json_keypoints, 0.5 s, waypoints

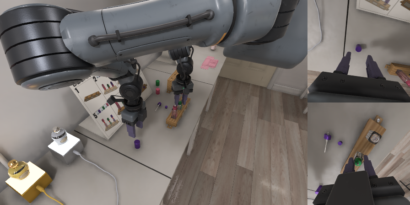R 241 -50 872, 0 0 -100, -77 -64 0, 30. L 323 246 913, 0 0 -100, 1 -100 0, 46. Camera 46 624 1440, 35 -68 -64, -89 -46 0
{"right": {"points": [240.6, -50.3, 992.1, 260.0, -34.4, 872.1, 221.9, -66.2, 872.0]}, "left": {"points": [323.1, 246.5, 1033.1, 323.3, 213.3, 913.2, 322.9, 278.9, 913.0]}}

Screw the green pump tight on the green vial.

{"right": {"points": [241.0, -49.8, 992.0, 240.7, -25.4, 871.9, 240.5, -75.0, 872.1]}, "left": {"points": [323.1, 246.6, 1033.2, 323.3, 213.4, 913.3, 322.9, 279.0, 913.1]}}
